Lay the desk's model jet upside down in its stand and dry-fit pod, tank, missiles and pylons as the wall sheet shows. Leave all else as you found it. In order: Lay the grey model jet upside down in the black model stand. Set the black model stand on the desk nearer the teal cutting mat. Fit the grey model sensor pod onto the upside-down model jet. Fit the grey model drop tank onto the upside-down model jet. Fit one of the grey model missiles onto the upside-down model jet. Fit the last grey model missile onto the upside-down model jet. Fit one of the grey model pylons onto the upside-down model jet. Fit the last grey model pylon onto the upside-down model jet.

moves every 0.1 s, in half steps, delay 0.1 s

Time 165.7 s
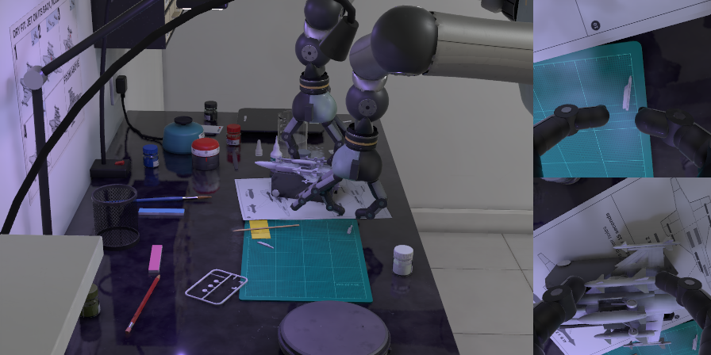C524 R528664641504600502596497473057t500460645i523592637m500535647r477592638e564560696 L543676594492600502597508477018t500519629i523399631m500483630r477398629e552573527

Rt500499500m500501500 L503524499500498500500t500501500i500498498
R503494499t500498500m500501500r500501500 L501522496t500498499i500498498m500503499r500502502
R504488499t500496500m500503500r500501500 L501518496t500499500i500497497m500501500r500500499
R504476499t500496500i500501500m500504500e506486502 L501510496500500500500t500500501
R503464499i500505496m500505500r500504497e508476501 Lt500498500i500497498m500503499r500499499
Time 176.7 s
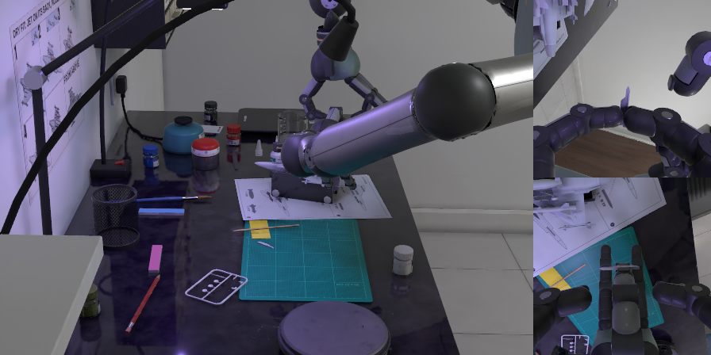C524 R537634611511599492595487473045t500468629i523601631m500530631r477602629e566540681 L539641611536521591497403523000t500510629i523407637m500493631r477407636e563583494

hold
hold
R501500503
hold
hold
R501498503
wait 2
R506512502495500502500
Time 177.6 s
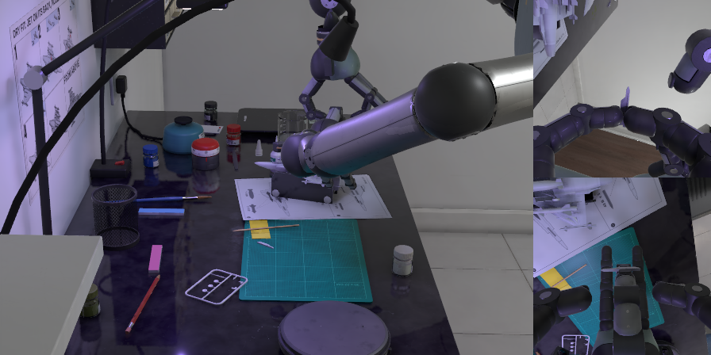C524 R537634612511599492595487473045t500468629i523601631m500530631r477602629e566540681 L539641611536521591497403524000t500510629i523407637m500493631r477407636e563583494

R509522503489502502500
R511524506489504502500
R509520505491504501500 L503498503
R507518498
R504512495
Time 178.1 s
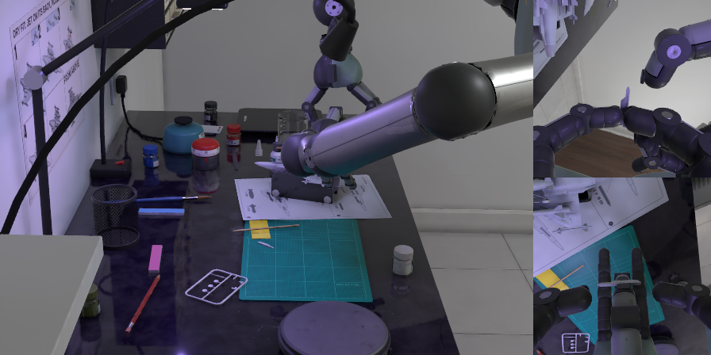C524 R539639612510598484595486471045t500468629i523601631m500530631r477602629e566546688 L539641612536521591497403524000t500510629i523407637m500493631r477407636e563583494

R503506497
R503502499
hold
hold
Rt500504500i500502498m500498500
Rt500507500m500495500
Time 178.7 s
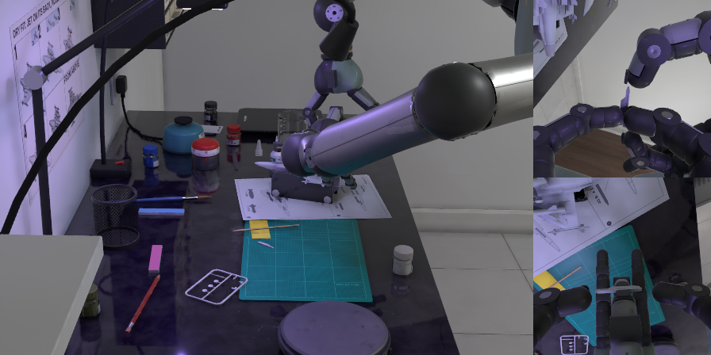C524 R539641612510598484595486471045t500468629i523601631m500530631r477602629e565547688 L539641612536521591497403524000t500510629i523407637m500493631r477407636e563583494

Rm500495500
Ri500502498m500495500
Rt500498500m500495500
Rm500495500
Rm500495500
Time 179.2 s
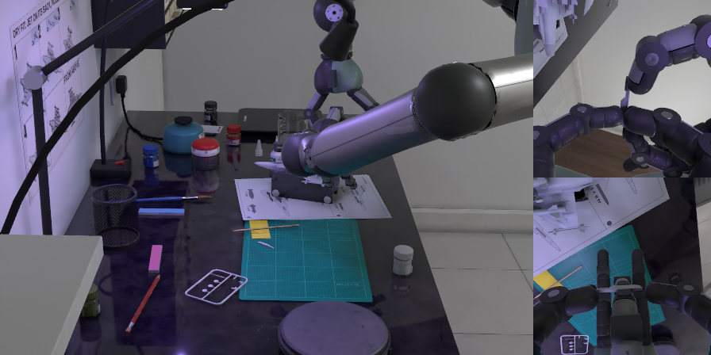C524 R539641612510598484595486471033t500472629i523600631m500523631r477602629e565547688 L539641611536521591497403524000t500510629i523407637m500493631r477407636e563583494

Rm500495500
Rm500495500
Rt500503499m500499499
Rt500504499i500501499m500498498r500497503
Ri500499501m500498498r500496504
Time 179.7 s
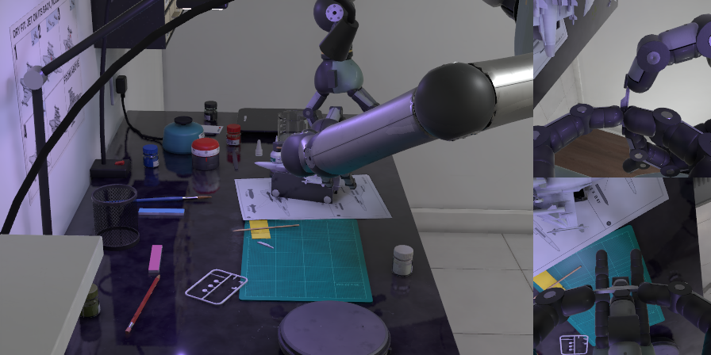C524 R539641612510598484595486471030t500471629i523600632m500519631r477602629e565547688 L539641611536521591497403524000t500510629i523407637m500493631r477407636e563583494

Rt500503500i500498501m500496499r500494505
Ri500499501
Ri500499501 Lm500505497
Ri500497502r500497502
Ri500499501m500496498r500497502
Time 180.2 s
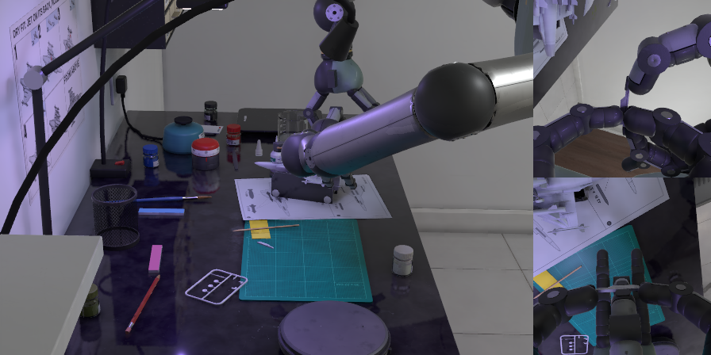C524 R539641612510598484595486471029t500473629i523596635m500520631r477595635e565546688 L539641611536521591497403524000t500510629i523407637m500493631r477407636e563583494

Rm500497498
Rt500501500m500499500r500501500
Rt500499500i500501499m500501500r500502499 L502498501499500502500
hold
Rt500498500m500501500r500501499
Rt500498500m500502500r500501499
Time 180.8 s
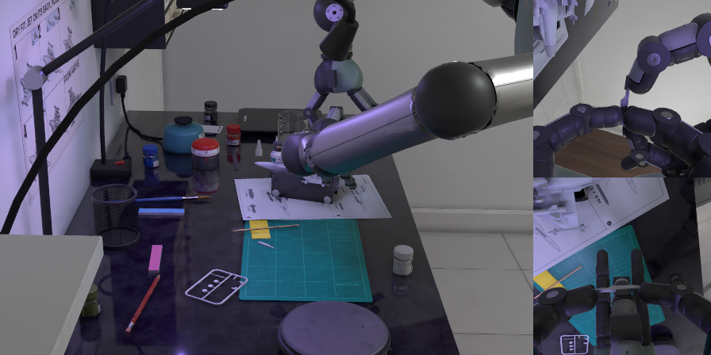C524 R539641612510598484595486471031t500472629i523596635m500520631r477594636e565547688 L539641611535522591498403524000t500510629i523407637m500493631r477407636e563583494

Rt500496500m500504500r500500499
Rt500493500i500504497m500509499r500501499
Rm500509499r500503497
Rt500497500r500506496
Rt500501500i500504496
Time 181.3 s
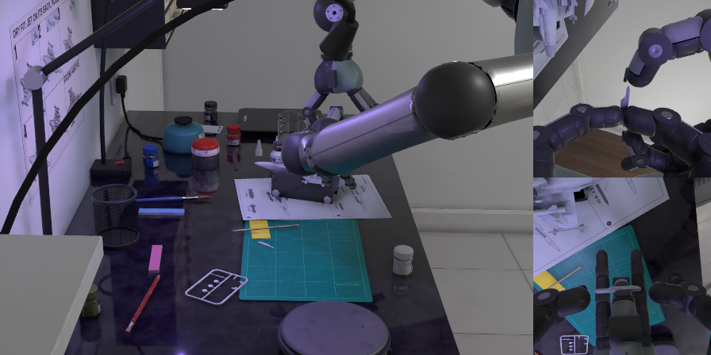C524 R539641612510598484595486471046t500466629i523598633m500530631r477592638e565547688 L539641612535522591498403524000t500510629i523407637m500493631r477407636e563583494

Ri500504496m500501500r500506495
Rr500504497
Ri500502498r500504497
hold
Ri500505496r500504496
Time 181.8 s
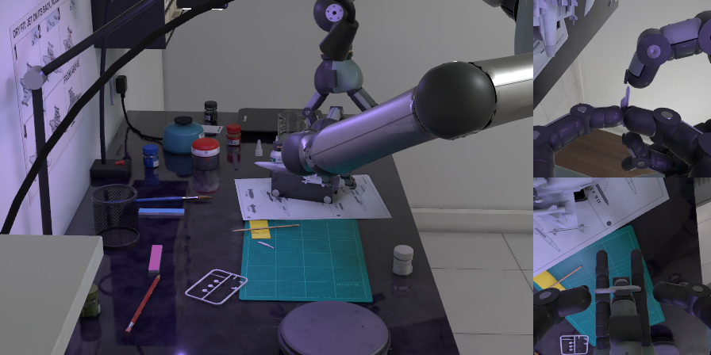C524 R539641612510598484595486471045t500468629i523597634m500531631r477597634e565547688 L539641612535522591498403524000t500510629i523407637m500493631r477407636e563583494

R501500503r500504496
R501502503
R502502501r500505495
Ri500502498
Rt500504500m500498500
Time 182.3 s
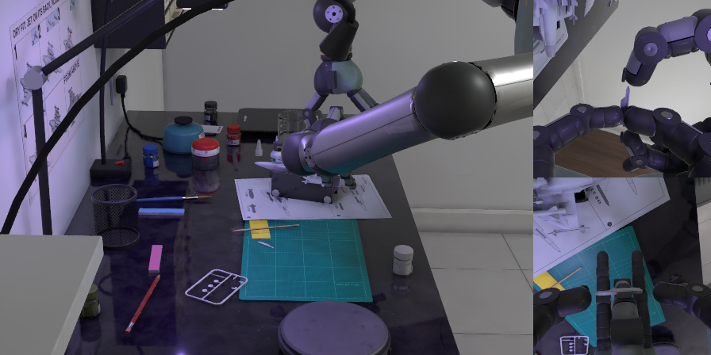C524 R539641612510598484595486471045t500468629i523601630m500531631r477597634e565547688 L539641612535522591498403524000t500510629i523407637m500493631r477407636e563583494

Rt500507500m500495500
hold
Rt500505500m500495500
Rt500499500m500495500
Rm500495500
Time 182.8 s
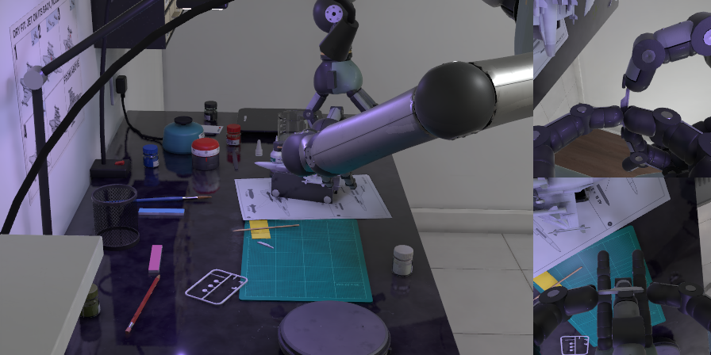C524 R539641612510598484595486471034t500473629i523600631m500524630r477597634e565547688 L539641611535522591498403524000t500510629i523407637m500493631r477407636e563583494

Rm500495500
R502500501m500495500
Rm500495500
Rt500503499i500501499m500498499r500504496
Ri500499500r500502498
Ri500498501r500501499
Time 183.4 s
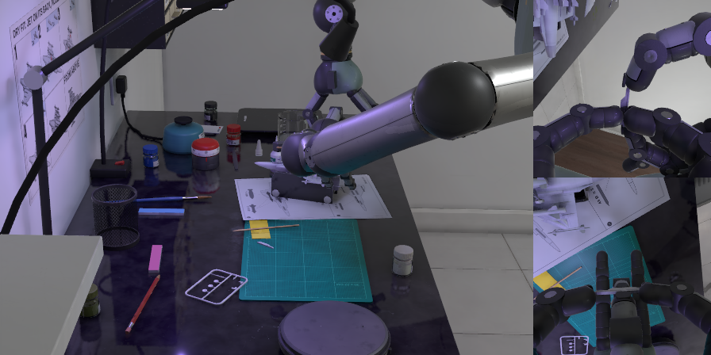C524 R539641612510598484595486471031t500472629i523600632m500520631r477597634e565547688 L539641611535522591498403524000t500510629i523407637m500493631r477407636e563583494

Ri500499501r500501499
Ri500501499
Rm500497499r500502498
Lt500499500m500504498
Ri500498501r500503498 Lm500501499
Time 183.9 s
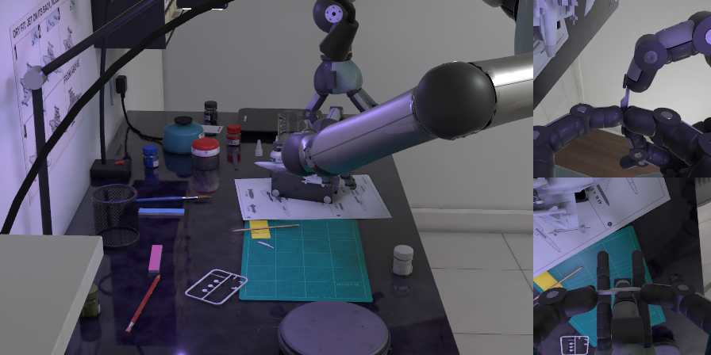C524 R539641612510598484595486471031t500473629i523597634m500521630r477594636e565547688 L539641611535522591498403524000t500510629i523407637m500493631r477407636e563583494

Ri500496503 Lt500501500m500499500
hold
Rt500502500i500497502m500497499r500502498 Lt500502500m500499500
Rm500497499 Lt500502500m500499500
Lt500504500m500497500
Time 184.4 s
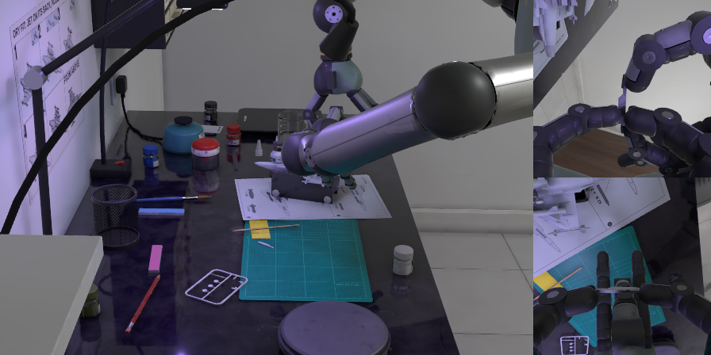C524 R539641612510598484595486471029t500473629i523593637m500520630r477595636e565547688 L539641612535522591498403524003t500511630i523407637m500491632r477407636e563583494

Lt500507500i500497498m500493499r500497498
Lt500508500i500494495m500492499r500494496
Lt500505499i500493494r500493495
Li500494495r500494495
Li500495496
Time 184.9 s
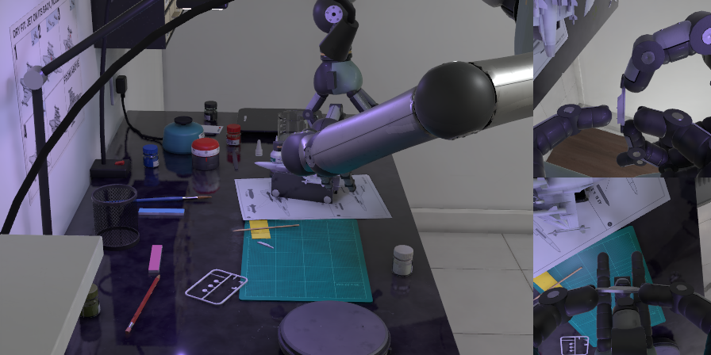C524 R539641612510598484595486471029t500473629i523592637m500520630r477592638e565547688 L539641612535522591498403524018t500519629i523401632m500483631r477401632e563583494

hold
L500498494r500498499
L497496484
L488492468
L484488456
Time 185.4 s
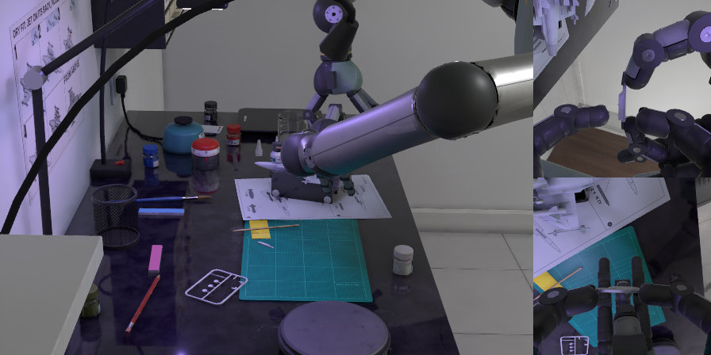C524 R539641612510598484595486471029t500473629i523592637m500520630r477592638e565547688 L538641609535522591498403524019t500519628i523397629m500483631r477397629e564582492

L488492468
hold
L502498501
hold
hold
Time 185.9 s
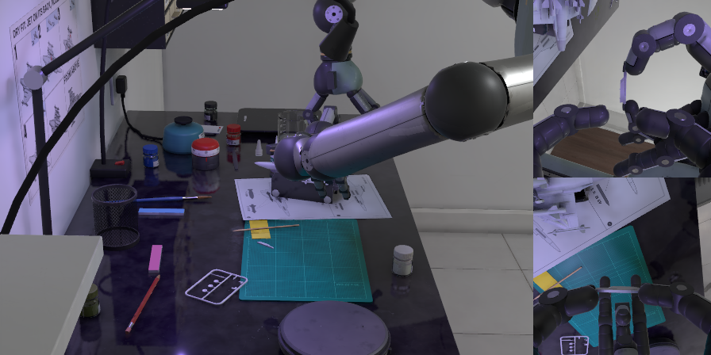C524 R539641612510598484595486471029t500473629i523592637m500520630r477592638e565547688 L536640604535522591498403524020t500519628i523397629m500483631r477397629e565582490

hold
R496504505504498501500 L490506492479492480500e495484507
R492512510508496503500e496494480 L481514483459484460500e494466511
R490514511509496503500 L477516481452480456500
R488514511508496503500 L477518481453478458500
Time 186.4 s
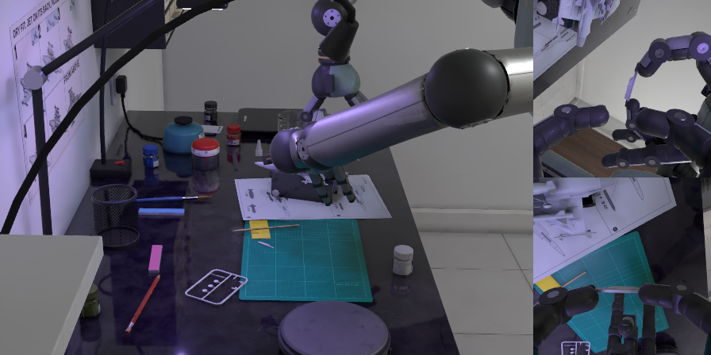C524 R537644613509599488596489473029t500473629i523592637m500520630r477592638e565546685 L532642601533535588473415545020t500519628i523398629m500482631r477397629e565576492

R489516513508496503500 L477520481453476458500
R489514513508496503500 L477518481453474458500
R488514511509496503500 L477516481452470460500
R488514511509496505500 L476516483454466463500
R490514509509498505500 L474516483454462467500
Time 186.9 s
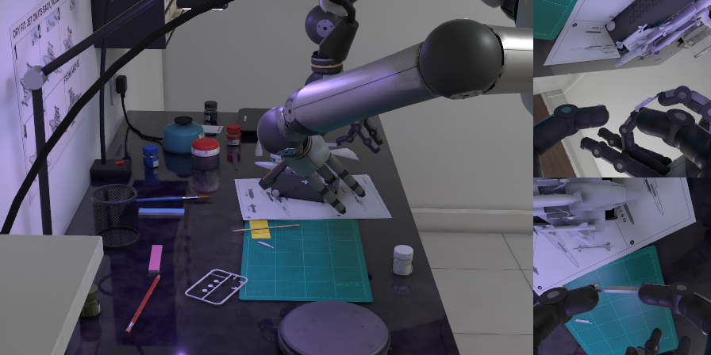C524 R533648617506600496597493476029t500473629i523592637m500520630r477592638e563546680 L525648595529559575431458559020t500519628i523398629m500482631r477397629e563568496

R490514509508498503500 L477516486454462467500
R490512511508496503500 L477516486456460468500
R490510511509496503500 L477518486457456470500
R490512511509496503500 L477518486456454474500
R490514511508496503500 L478518484457452477500
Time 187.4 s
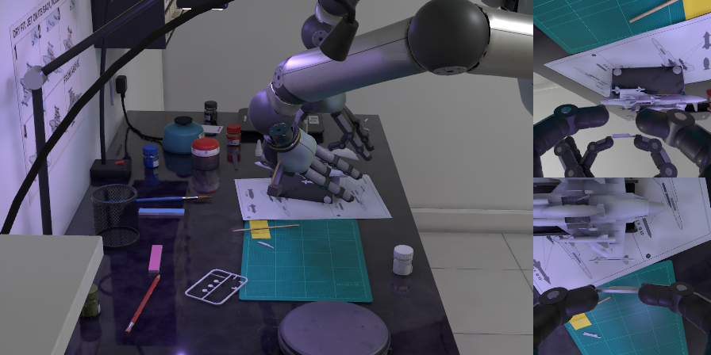C524 R530652620504600505598497479029t500473629i523592637m500520630r477592638e561547675 L518654590523579557406503533020t500519628i523398629m500482631r477397629e560563505

R488516509508496503500 L478520484459448479500
R488518509508498503500 L476520483460446482500e487490544
R491522507508498503500 L479520482463446485500e486492546
R494528506506498502500 L481520483463444485500
R498536506503498503500 L478520484463444489500
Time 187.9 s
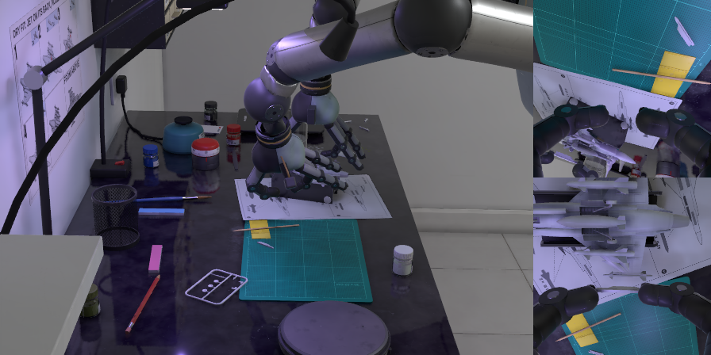C524 R526658622502599511598500481029t500473629i523592637m500520630r477592638e559549670 L511660584515593535405523478020t500519628i523398629m500482631r477397629e557561515

R502542505 L476520485465444492500
R503528503 L476518485465440496500
L478518484468440500500
R504498501 L484522486472448501500
L487528489478460501500
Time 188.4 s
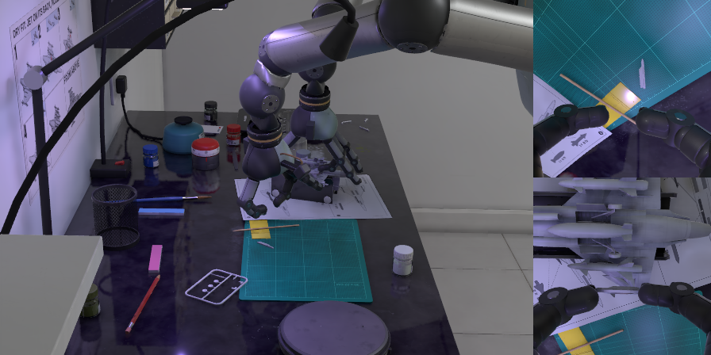C524 R526664623501599512598501482029t500473629i523592637m500520630r477592638e557553670 L504667579506599511433512427020t500519628i523398629m500482631r477397629e553564527

L493538495487476502500
L499542497
L503528497
L503508499
hold
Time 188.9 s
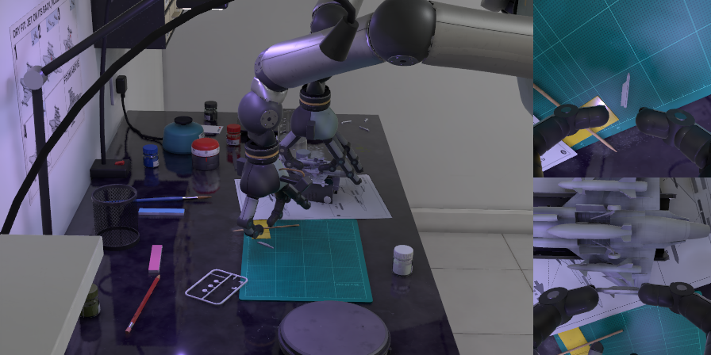C524 R526664623501599512598501482029t500473629i523592637m500520630r477592638e557553670 L503675578505600506441507419020t500519628i523398629m500482631r477397629e552569530

hold
R502502501500498494500
R503504499500498489500
R501506498498498493500
R500506500
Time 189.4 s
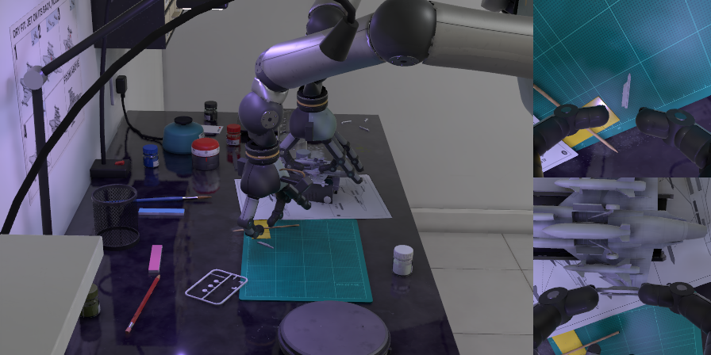C524 R526665622506599511598496483029t500473629i523592637m500520630r477592638e557554669 L503675579504600506441507420020t500519628i523398629m500482631r477397629e552569530

hold
hold
hold
R501500503
R503504503502500501500
R503506503
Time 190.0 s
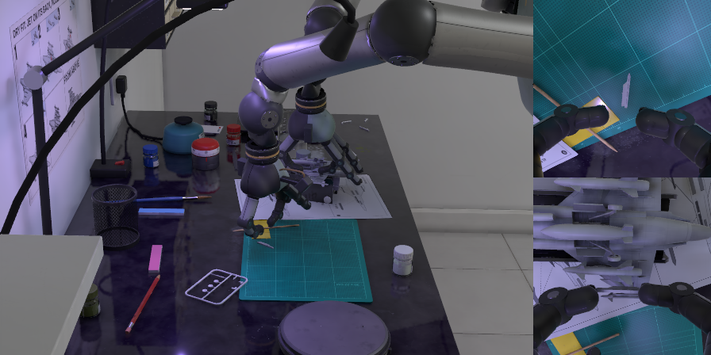C524 R526666623506599512598496483029t500473629i523592637m500520630r477592638e557555669 L503675579504600506441507420020t500519628i523398629m500482631r477397629e552569530

R503506503501500503500
R502504501
R504504499
R503502499
R501502498
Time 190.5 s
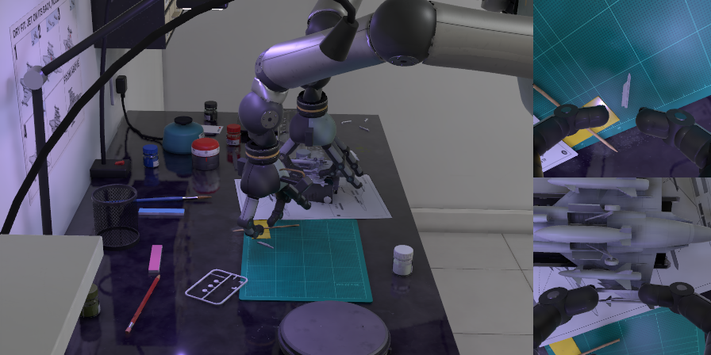C524 R527668623505599512599497483029t500473629i523592637m500520630r477592638e556556669 L503675579504600506441507420020t500519628i523398629m500482631r477397629e552569530

hold
R502500501
Re500498489
hold
hold
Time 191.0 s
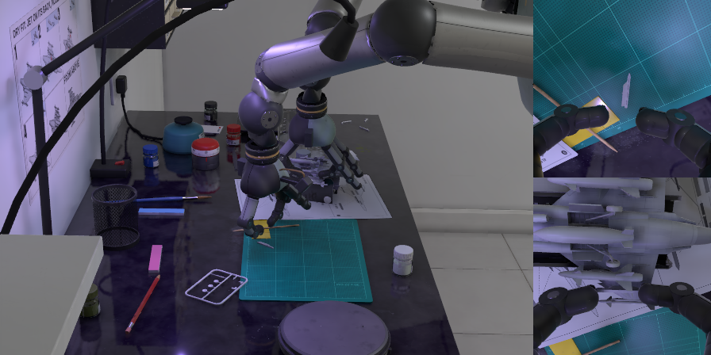C524 R526668623505599512599497483029t500473629i523592637m500519630r477592638e556555668 L503675579504600506441507420020t500519628i523398629m500482631r477397629e552569530

Rt500503499
hold
hold
R503498499496498501500
R503494499491498501500 Lt500499501m500501500
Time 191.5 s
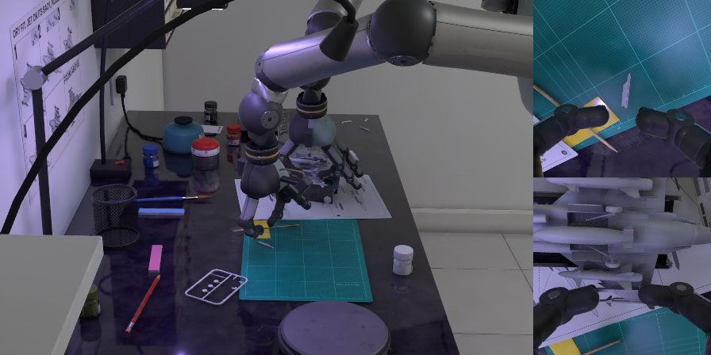C524 R526668623505599511599497484028t500474629i523592637m500519630r477592638e556555669 L503675579504600506441507420020t500519628i523398629m500482631r477397629e552569530

R502494501493500502500t500502500i500502499m500499500r500507494 L502502501t500499500
R502496501495500502500t500499499i500506495m500503500r500507495 L501510503t500498500i500501501m500503499r500502502
Rt500497500i500509493m500507500r500506496 L501520503t500499500i500500499m500501500r500500499
Ri500508493m500508500 L502526501t500497500m500503500e497514516
R501494498r500504496 L502524501t500499499i500501500m500502499r500501500e497512514
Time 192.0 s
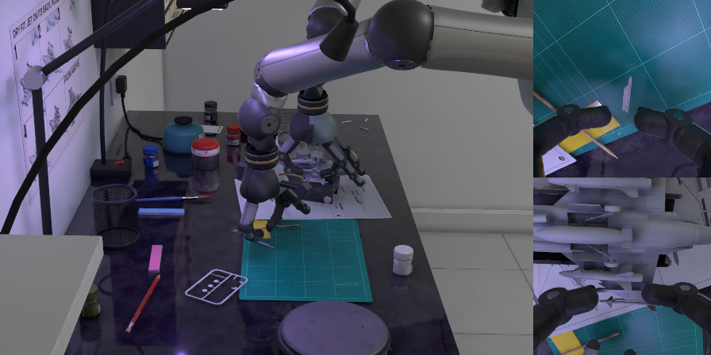C524 R526667623503600507599498484036t500472629i523600631m500525630r477597634e557555672 L503679579505600506441507420016t500518629i523400631m500485631r477400631e551571532

R501490498 L500518500t500500501i500498498m500501500r500498498e497516508
R503480499m500501500 L503512499t500501500
R503468499r500502498 L503504499t500499499i500497497m500502499r500497497
R502452501 Lt500498500i500496496m500501500r500496496
R502440501e515464499 Lt500498499i500497497m500502499r500497497
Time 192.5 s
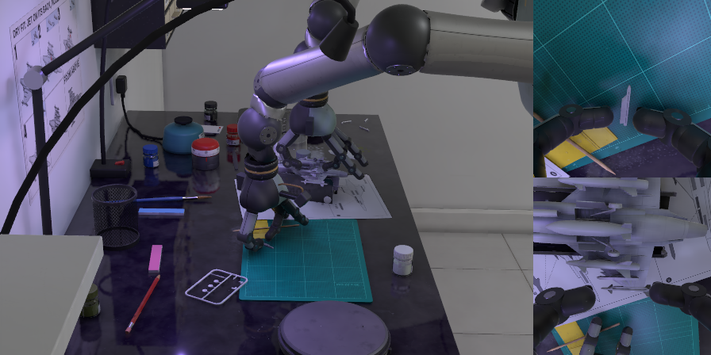C524 R526660622503600507599498484040t500471629i523602629m500528630r477596635e559551673 L503682579505600506441507420013t500517628i523403634m500487630r477402633e551573532

R502454501r500504497 Li500498498r500498498
Lt500499501i500493494m500499501r500493494
Rr500505496 Lt500500501m500499501
Rr500504496 Li500494494r500496496
Rr500504497 Li500498498r500499499
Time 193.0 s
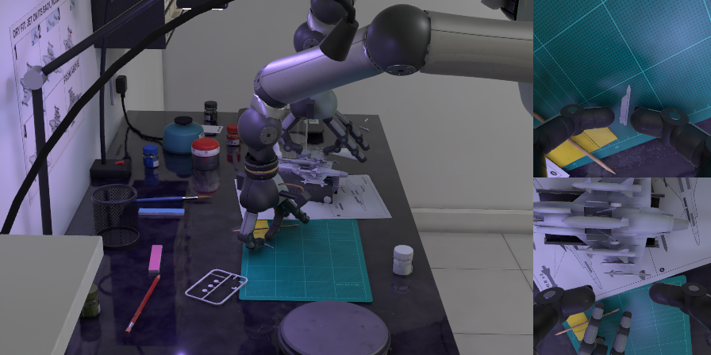C524 R526655622503600507599498484040t500471629i523602629m500528630r477600632e561547673 L503682579504600506441507420012t500516629i523397629m500487630r477398629e551573532

Lr500499499
L503500499
hold
L502502501t500499500m500501500r500498498
Lt500495500m500504500
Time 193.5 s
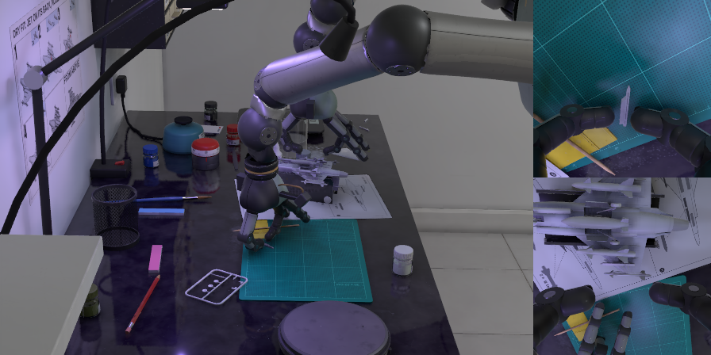C524 R526655622503600507599498484040t500471629i523602629m500528630r477602629e561547673 L503682579504600506441507420011t500515629i523397629m500487631r477399630e551573532

Lm500505500
Lt500495500m500505500
Lt500496500m500505500r500498498
Lt500496500m500505500
L503500499t500499500m500501500
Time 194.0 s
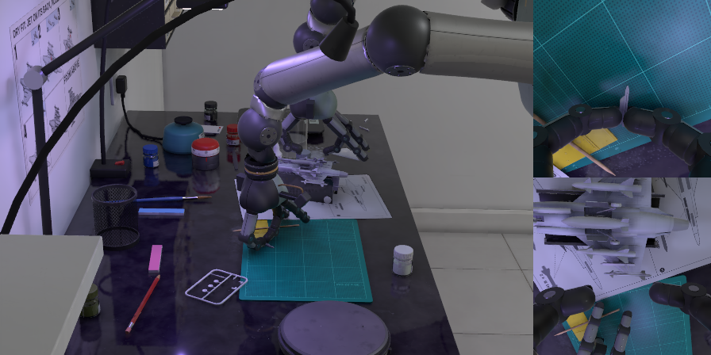C524 R526655622503600507599498484040t500471629i523602629m500528630r477602629e561547673 L503682579504600506441507420000t500510629i523397629m500492631r477400631e551573533

Lt500500499i500503502m500503497r500499499
Li500505505r500501500
Li500506505r500501501
Li500505504r500501501
R503496499t500499500m500501500 Li500504503m500503499
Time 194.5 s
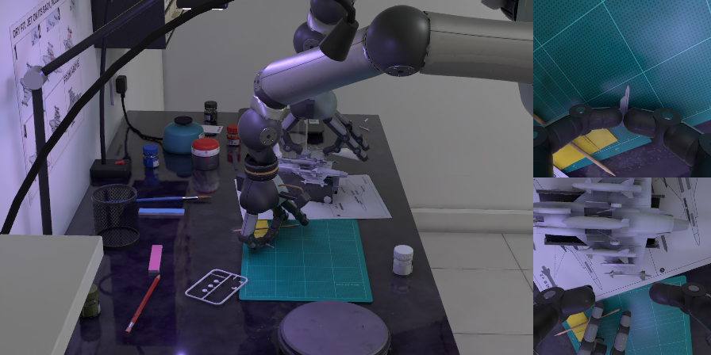C524 R526655623503600507599498484040t500471629i523602629m500528630r477602629e561547673 L503682579504600506441507420000t500510628i523403634m500492630r477403634e551574533

R504492499t500497500m500503500 L502494501i500504503
R507488498498502499500 L502484501
R509484499496502499500 L504470501
R509482499 L504458501
R510482497496500499500 L508458507506512500500
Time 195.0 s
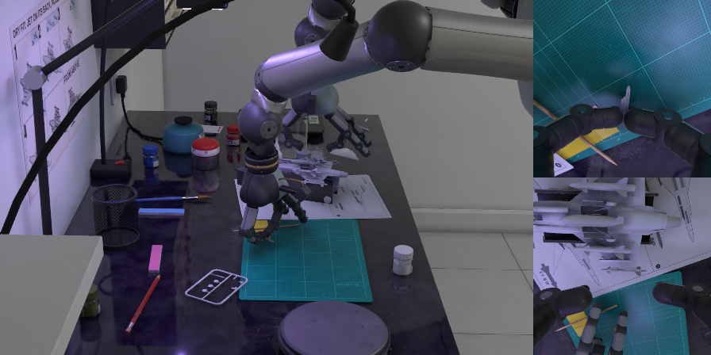C524 R527652622504600505599497483045t500468629i523602629m500531630r477602629e562546675 L503677579504600506441507420000t500511629i523407636m500493631r477402634e552570531

R508484496496502499500 L515466512515528501500
R507484498496502499500 L519474513521536501500
R509482499 L520478515523538502500
R510482497497502501500 L520480515522538503500
R510482497496502501500 L522480516522538503500
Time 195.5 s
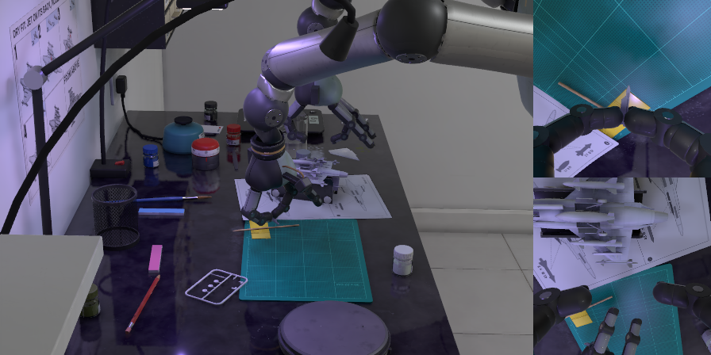C524 R529647621505600502598496482045t500468629i523602629m500531630r477602629e563544678 L507670584507597522419518444000t500511629i523407637m500493631r477402634e554566522

R510482497 L522480516521536505500
R510482497496502499500 L522480516523536508500e509494469
R510482495 L521480514523536508500e509490474
R510482495496500499500 L521480514523536508500
R510482497496500499500 L522480516524534510500
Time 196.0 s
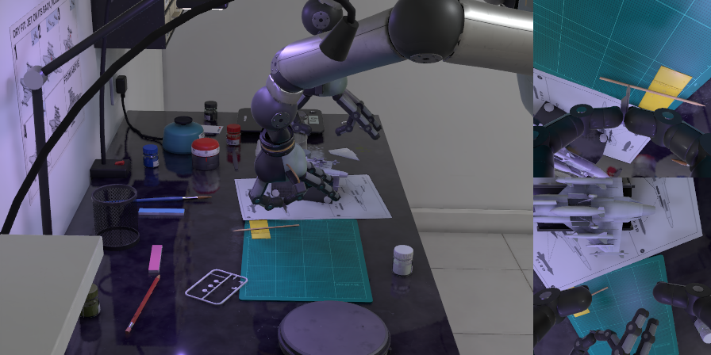C524 R531643620505600498598494481045t500468629i523602629m500531630r477602629e565543681 L513665588511592538404520480000t500511629i523407637m500493631r477402634e557563514

R506482500496502499500 L521480518525534513500
R506484500 L519480517524532515500
R509484499498502499500 L520480515524532515500
R509484499496502499500 L522480516524532515500
R509482499 L522480516524532517500
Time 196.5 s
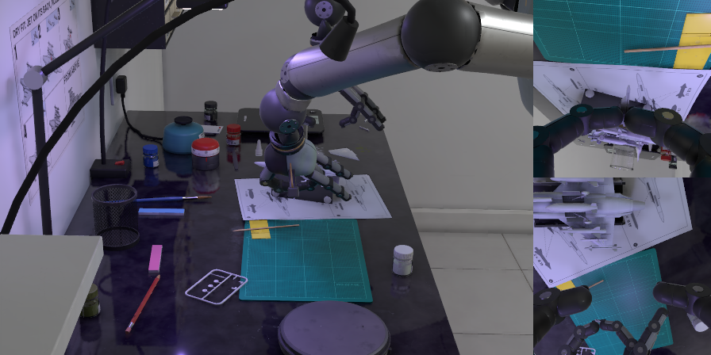C524 R533639620506600495598493480045t500468629i523602629m500531630r477602629e567541684 L518659593514583555401507514000t500511629i523407637m500493631r477402634e560564505

R509482499496500501500 L522480516524530517500
R507484498496502501500 L522482516526530517500
R507484498496502499500 L522482516527530520500
R507482498 L520480515526528522500
R510482497496500499500 L522480516526526524500
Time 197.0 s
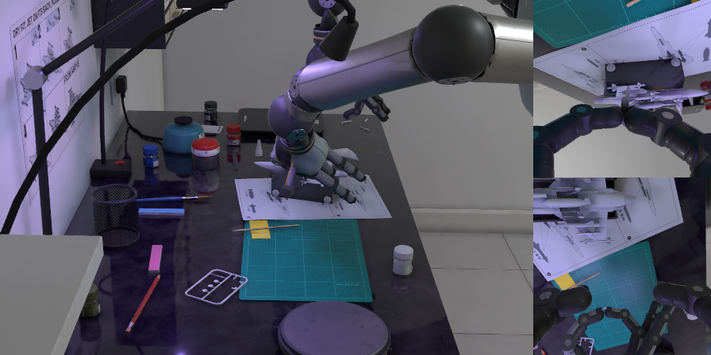C524 R535634619507599492597492479045t500468629i523602629m500531630r477602629e569540686 L523654598517571568410482541000t500511629i523407637m500493631r477402634e562567498

R510484497496502501500 L521480518526524524500
R509484499 L523482519526524524500
R509482499498502499500 L524484517525524526500
R510482497496502499500 L524484517527522526500e503514491
R510482497496500499500 L520482515527520526500
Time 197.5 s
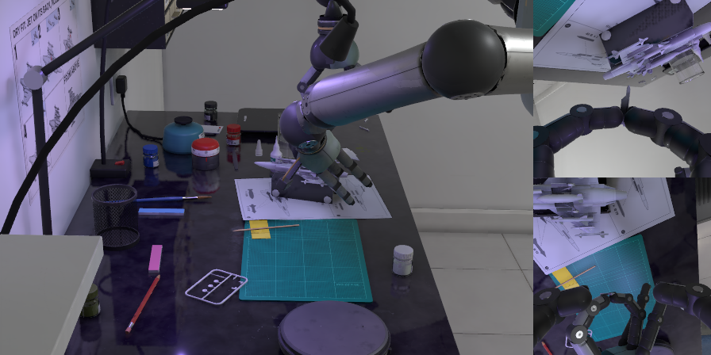C524 R537630618507599489597491478045t500468629i523602629m500531630r477602629e571539689 L529649603519557580429451551000t500511629i523407637m500493631r477402634e564570494

R509482499496500499500 L522480516527520526500
R509484499496502499500e509492505 L520480515526520528500
R509486499 L520482515526518528500
R510486497496502499500 L522482516528516529500
R510486497 L523480519527514531500
